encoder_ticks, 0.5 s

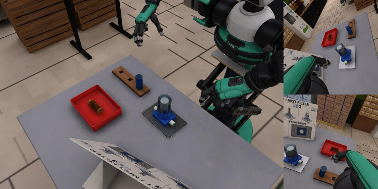R joints 97 87 -57 134 -85 73 -122, 414 -209 240, 0 37 -93, 100 0 0, 96, tips 15 -12 123, 24 106 124, 6 106 125, -9 40 66, -21 39 60. L joints 126 77 -93 118 112 -71 -9, 441 213 227, 0 0 -100, -61 79 0, 96, tips 15 12 123, 24 -106 124, 6 -106 126, -10 -40 66, -21 -39 59. Torso joints 207. Base. Camera 904 468 809, -36 -57 -74, -82 57 -5
3150,3039,1401,3573,1078,2878,657,96,15,-12,123,24,106,124,6,106,125,-9,40,66,-21,39,60,3486,2921,995,3388,3326,1242,1949,96,15,12,123,24,-106,124,6,-106,126,-10,-40,66,-21,-39,59,207,0,0,2048

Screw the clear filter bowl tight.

3159,3030,1410,3574,1076,2907,659,96,15,-12,123,24,105,124,6,106,125,-10,40,65,-21,39,60,3499,2979,1009,3421,3291,1215,2013,96,15,13,122,24,-106,125,6,-106,125,-10,-40,66,-21,-39,59,207,0,0,2048
